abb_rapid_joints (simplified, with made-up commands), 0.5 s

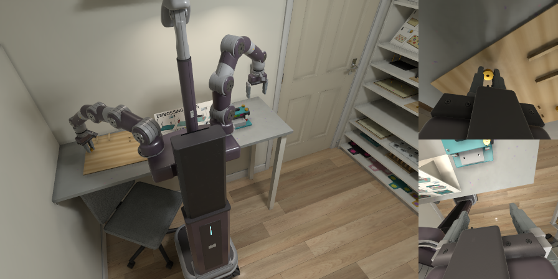R joints 59 -1 21 105 0 54 -59, 229 -469 329, 0 -1 -100, 0 -100 1, 94. L joints 40 78 8 39 0 55 4, 486 551 44, 0 0 -100, 70 -72 0, 22. Torso joints 901. Base. Camera -909 197 1094, 73 -23 -65, -34 -94 -5
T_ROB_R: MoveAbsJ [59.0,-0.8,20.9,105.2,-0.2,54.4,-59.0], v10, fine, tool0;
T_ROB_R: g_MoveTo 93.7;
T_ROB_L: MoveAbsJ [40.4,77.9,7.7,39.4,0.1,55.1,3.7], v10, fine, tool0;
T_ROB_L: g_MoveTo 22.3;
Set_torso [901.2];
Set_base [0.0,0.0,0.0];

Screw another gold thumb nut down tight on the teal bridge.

T_ROB_R: MoveAbsJ [59.1,-1.4,21.9,104.5,-0.1,54.6,-59.1], v10, fine, tool0;
T_ROB_L: MoveAbsJ [40.4,61.6,10.1,62.2,-0.2,46.2,9.6], v200, fine, tool0;
T_ROB_L: g_MoveTo 0.0;
Set_base [0.0,0.3,0.0];
